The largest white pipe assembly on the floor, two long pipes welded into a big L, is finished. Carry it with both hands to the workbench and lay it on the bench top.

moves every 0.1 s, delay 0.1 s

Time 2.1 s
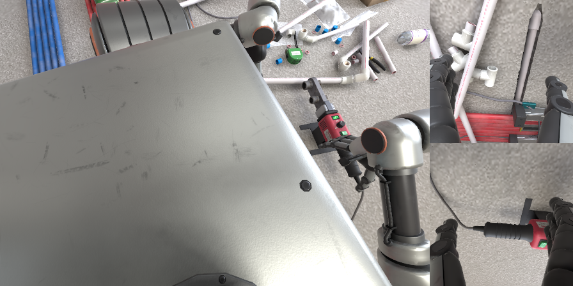C569 R594641288500600500462500592126t500425645i523574647m500574647r477574647e588613208 L528642373500600500539500408126t500576645i523426647m500426647r477426647e450614358 E568569

hold
E494497
E477490
E452480
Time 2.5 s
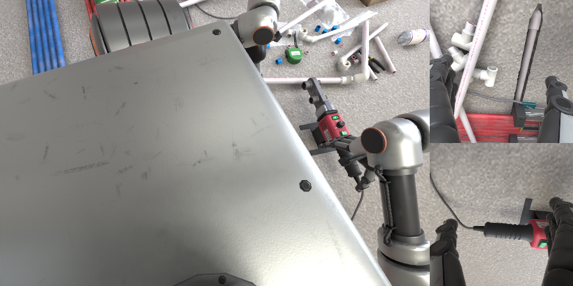C569 R593641289500600500460500592126t500425645i523574647m500574647r477574647e589613209 L526642373500600500540500408126t500576645i523426647m500426647r477426647e448614357 E567568

E424468
E398457
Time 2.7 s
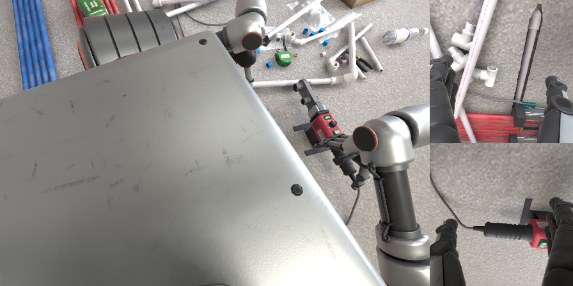C566 R587642298500600500450500587126t500425645i523574647m500574647r477574647e591613218 L511642374500600500550500413126t500576645i523426647m500426647r477426647e435615349 E560566

E374447
E355439
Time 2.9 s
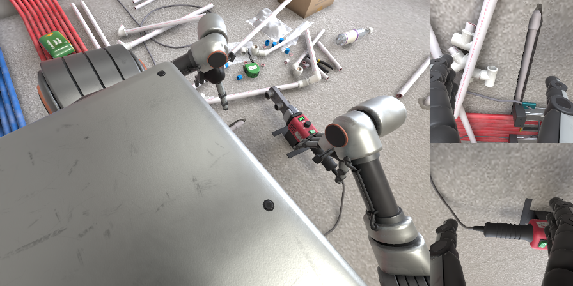C559 R563644320500600500426500568126t500425645i523574647m500574647r477574647e592615245 L468644369500600500574500432126t500576645i523426647m500426647r477426647e403617323 E543558

E341433
E334430
